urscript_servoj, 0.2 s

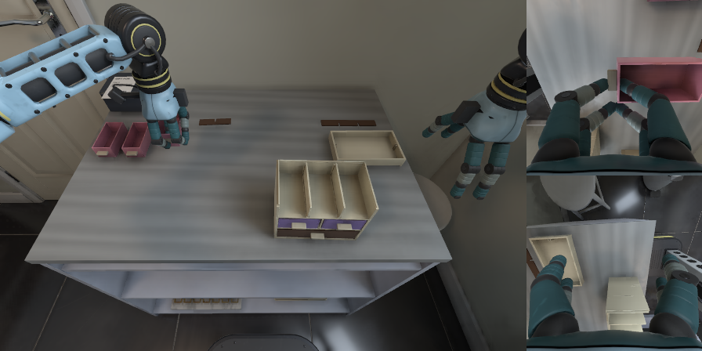R joints 86 75 -72 111 -86 104 39, 427 -345 178, 1 0 -100, -100 5 -1, 112, tips 19 -71 129, 19 71 129, -19 71 129, -19 -71 129. L joints 89 40 -83 86 -90 96 45, 527 192 132, -1 0 -100, 100 -2 -1, 8, tips 19 11 130, 19 -14 130, -19 -3 129, -19 7 129. Torso joints 624. Base. Head 0 53. Camera 128 -1 526, 60 0 -80, 0 -100 0
servoj([1.5068, 1.3092, -1.2559, 1.9309, -1.5039, 1.8088, 0.6731]) # right
rq_move(0) # right
set_thumb([0.019, -0.071, 0.129]) # right
set_index([0.019, 0.071, 0.129]) # right
set_middle([-0.019, 0.071, 0.129]) # right
set_ring([-0.019, -0.071, 0.129]) # right
servoj([1.5582, 0.7009, -1.4573, 1.5062, -1.5754, 1.6802, 0.7875]) # left
rq_move(236) # left
set_thumb([0.019, 0.011, 0.130]) # left
set_index([0.019, -0.014, 0.130]) # left
set_middle([-0.019, -0.003, 0.129]) # left
set_ring([-0.019, 0.007, 0.129]) # left
set_torso([0.624])
set_base([0.000, 0.000, 0.0000])
set_head([-0.0014, 0.9201])

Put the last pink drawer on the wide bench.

set_thumb([0.019, -0.071, 0.128]) # right
set_index([0.019, 0.072, 0.128]) # right
set_middle([-0.019, 0.071, 0.128]) # right
servoj([1.5409, 0.6769, -1.4742, 1.3182, -1.6170, 1.6417, 0.6285]) # left
rq_move(255) # left
set_thumb([0.019, -0.002, 0.124]) # left
set_index([0.019, 0.008, 0.120]) # left
set_middle([-0.019, 0.013, 0.119]) # left
set_ring([-0.019, -0.010, 0.119]) # left
